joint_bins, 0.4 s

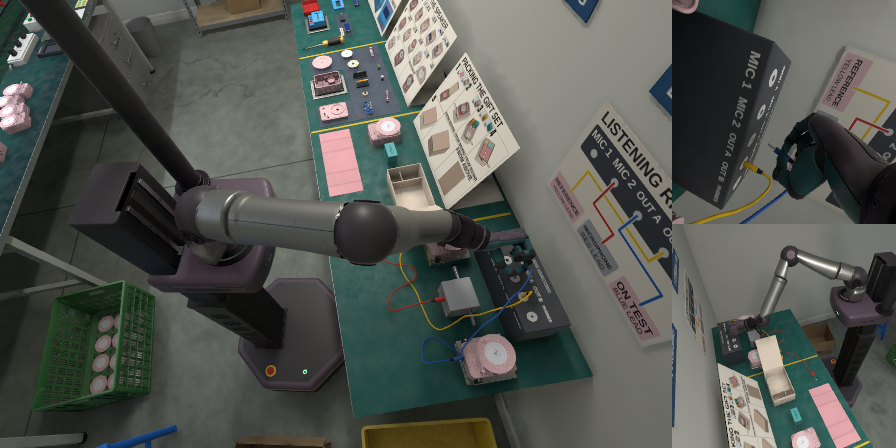R joints 17 74 34 83 21 -52 -122, 758 -23 179, 56 -74 -37, 78 62 -6, 0, tips 20 36 106, 19 54 108, 6 45 62, -11 43 56, -22 42 51. Torso joints 879. Base. Camera 402 -338 997, -12 49 -87, 99 4 -11

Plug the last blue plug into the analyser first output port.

118 129 118 123 139 128 109 0 128 128 128 128 128 128 128 128 128 128 128 128 128 128 128 128 128 128 128
